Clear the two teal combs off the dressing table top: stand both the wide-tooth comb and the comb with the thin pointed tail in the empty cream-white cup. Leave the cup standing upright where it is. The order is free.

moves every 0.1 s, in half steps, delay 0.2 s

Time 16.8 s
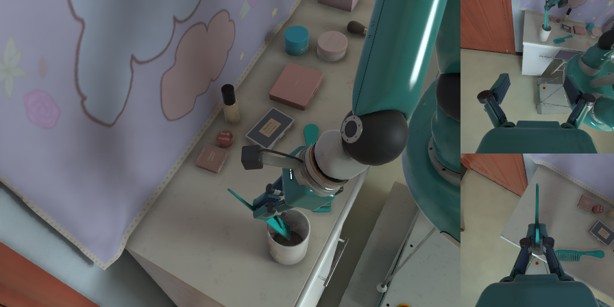C557 R494657323445583503500497600006e550567375 L583619241437558552553482583096e662576268

R512540500
R508526501500500500519
R504510501
hold
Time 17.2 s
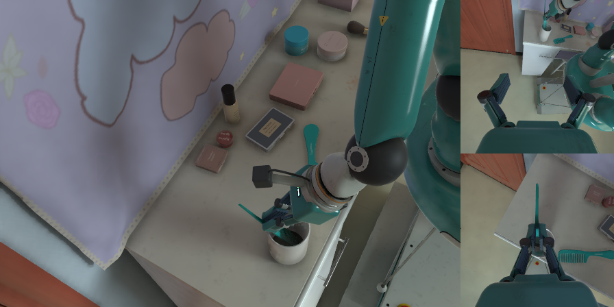C557 R496667323445583503500497600006e546568370 L583619241437558552553482583096e662576268

hold
hold
R500498500
hold
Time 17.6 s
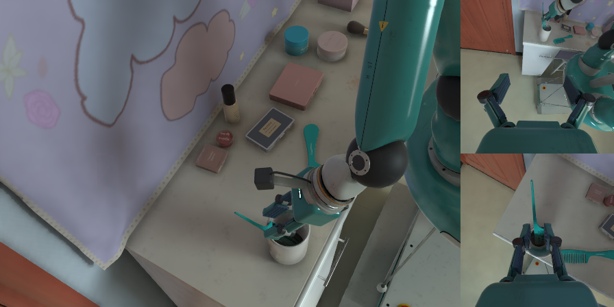C557 R496667323445583503500497600025e546568370 L583619241437558552553482583096e662576268

hold
hold
R506484501
R514468502
R525450503500498500500
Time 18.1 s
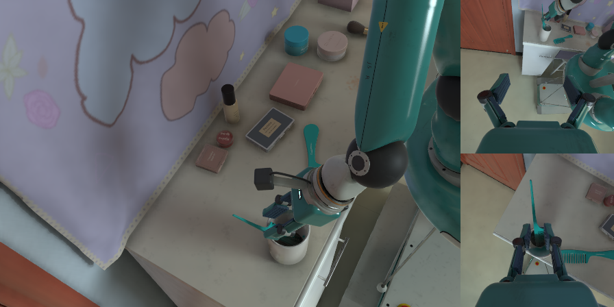C557 R497666323445584503500497600025e546568370 L583619241437558552553482583096e662576268

R531442506504494499540
R524456515512488498540
R514478526520482497540
R505496534525478494536
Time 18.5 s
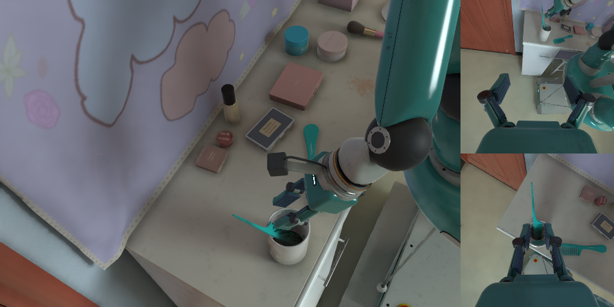C557 R502656324445583503496493600034e553566378 L583619241437558552553482583096e662576268

R503504536529476494500
R503508538529474494500
R501508538529474494500
R501506538527474492500
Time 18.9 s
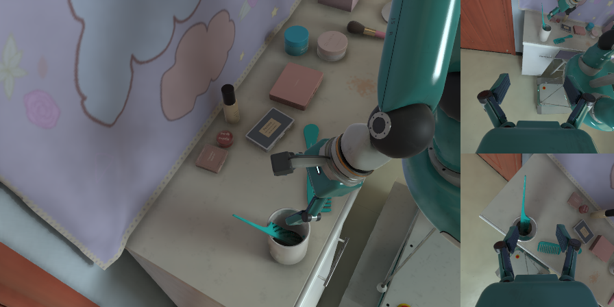C557 R503657332447584511478474594070e554566381 L583619241437558552553482583096e662576268

R503506538527474492500
R503506536527474490500
R503508536529474490500
R505508536529476490500
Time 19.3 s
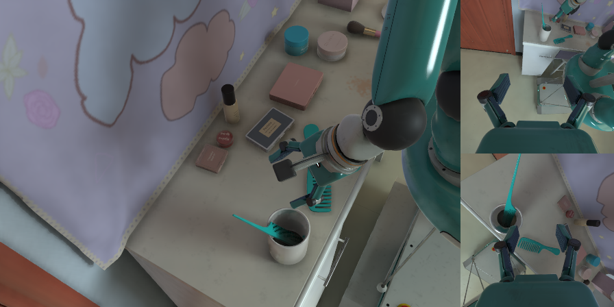C557 R503659339449584516461460583070e555566382 L583619241437558552553482583096e662576268

R507508533527476488500
R507508533526476486500
R509508533526476484500
R510510531526476482500
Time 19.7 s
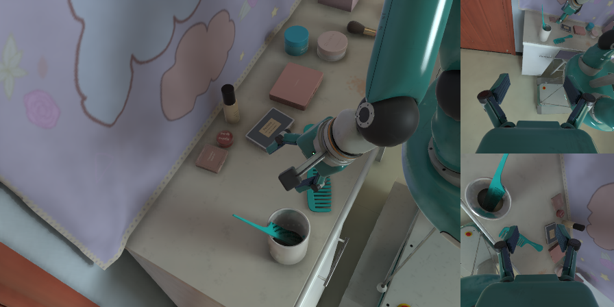C557 R504661347453585525441449562070e555566382 L583619241437558552553482583096e662576268

R512510529526476482500
R512512529525478480500
R516512528523478478500
R518512526521480477500
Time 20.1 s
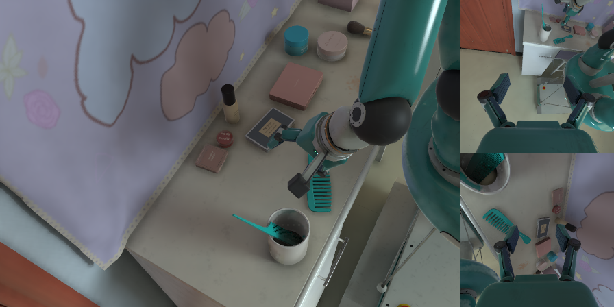C557 R507664353459585534424448540070e554566381 L583619241437558552553482583096e662576268

R520514523521480475500
R523516521520482471500
R525518519518484469500
R527516516516484467500
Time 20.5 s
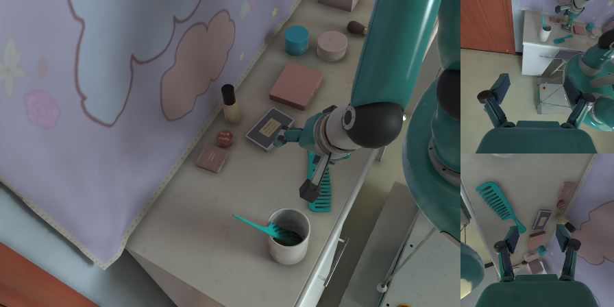C557 R510667358468586540413457522070e553566380 L583619241437558552553482583096e662576268

R528518514513486466500
R528518512511490466500
R528520510509492464500
R523528507508494469500
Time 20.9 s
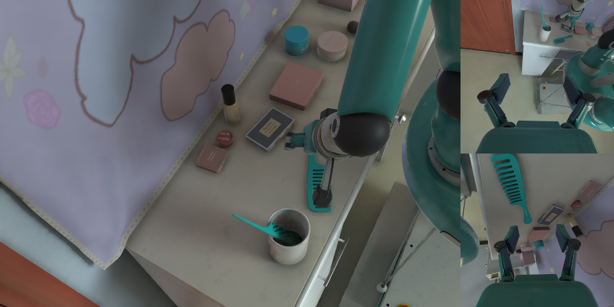C557 R517672361487587548402481508070e548568376 L583619241437558552553482583096e662576268

R519540505505496475500
R512554502502498486500
R506560501501500494500
R502552502
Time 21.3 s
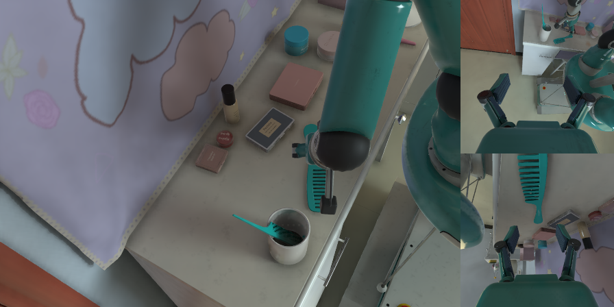C557 R521680362501586551400499504070e539571369 L583619241437558552553482583096e662576268

R500538500
R500522500
R500510500
hold
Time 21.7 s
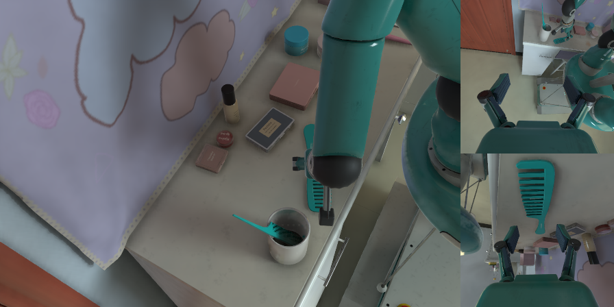C557 R521690362502586552400500504070e532576364 L583619241437558552553482583096e662576268

hold
hold
R502508502
R502518502500500498500
R500526502
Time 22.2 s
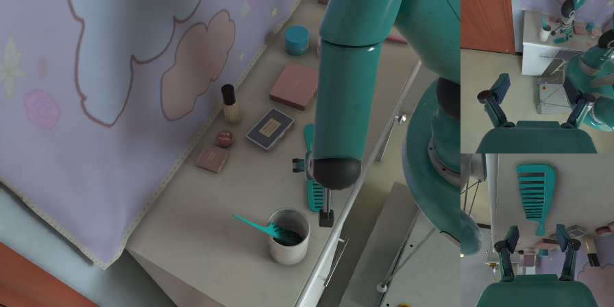C557 R521690362502586551400500504070e531577363 L583619241437558552553482583096e662576268

R498528500
R500522500
R500512500
R500504500
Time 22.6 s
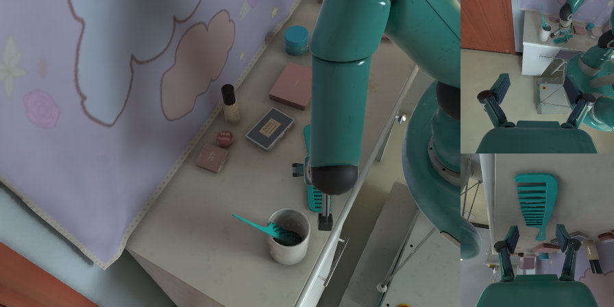C557 R521696362503586552400501504070e526581360 L583619241437558552553482583096e662576268

hold
hold
R502498502500500500460
R502498502500500500460
R500498500500500500460
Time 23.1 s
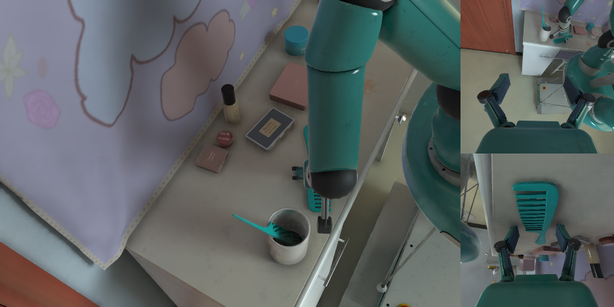C557 R521697362503586551400501504070e526581360 L583619241437558552553482583096e662576268

R500496500500500500460
R502498502500500500460
R502500502500500500490
R500500500500500500490
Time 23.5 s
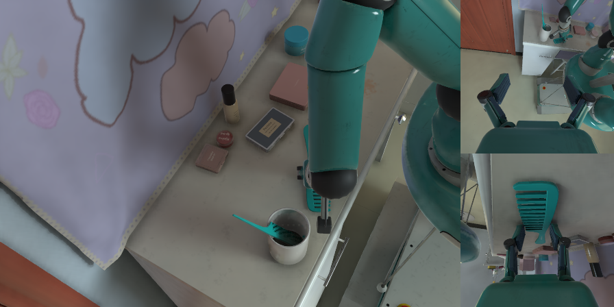C557 R521697362502586552400500504046e526581360 L583619241437558552553482583096e662576268

R500500500500500500490
hold
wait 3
R500482500
R498462500498500500500
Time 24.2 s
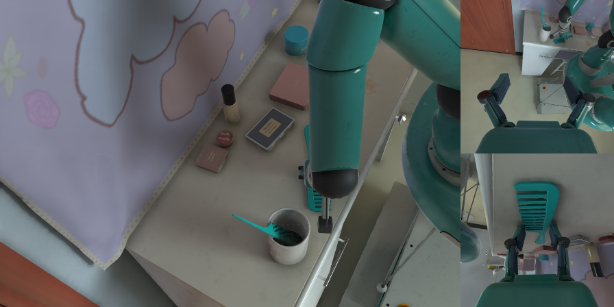C557 R521697362502586552400500504046e526581360 L583619241437558552553482583096e662576268

R488440498495496509500
R473426494493490519500
R462420489488486526500
R458422486484484529500
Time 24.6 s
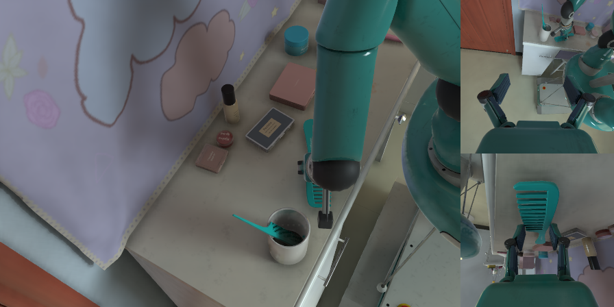C557 R519688362497587549400496502046e536573367 L583619241438558552553482583096e662576268

R459424484480486527500
R463426481477486525500
R471428478473488524500
R477432477471488520500
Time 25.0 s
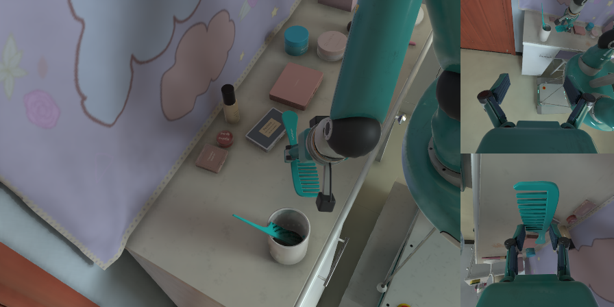C557 R510672358475590536403476493046e553566381 L583619241438558552553482583096e662576268

R482438474468488517500
R488442473466490513500
R494446471463490509500
R499448468462490505500
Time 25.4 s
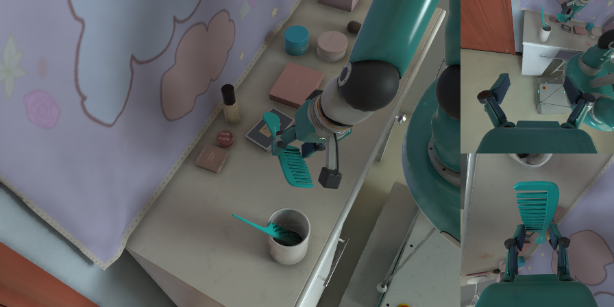C557 R506659353460591513408461492046e569566393 L583619241438558552553482583096e662576268

R503452467462492501500
R507456465463492497500
R509460462465492495500
R511466462466494491500
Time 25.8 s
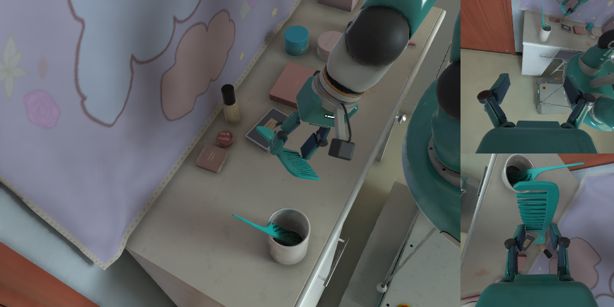C557 R506648346457589486410457498046e581567398 L583619241438558552553482583096e662576268

R511472464470494488500
R511476464472492486500
R513480466472492486500
R511484466471492484500
